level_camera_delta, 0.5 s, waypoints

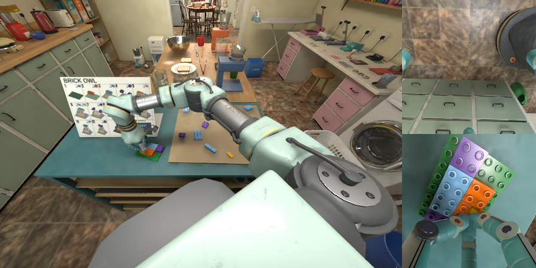R -276 531 354, 0 100 0, -29 0 -96, 0, tips 0 -6 146, 5 2 147, -5 3 147. L -538 343 -19, 0 100 0, 85 0 53, 142, tips 0 82 147, 71 -41 147, -71 -41 147. Base. Head -32 50. Camera 1438, 0 77 64, 100 0 0

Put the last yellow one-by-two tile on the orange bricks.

R497477499500500500535t500524484i469483473m530482473 L500500500 B500500500 E500500
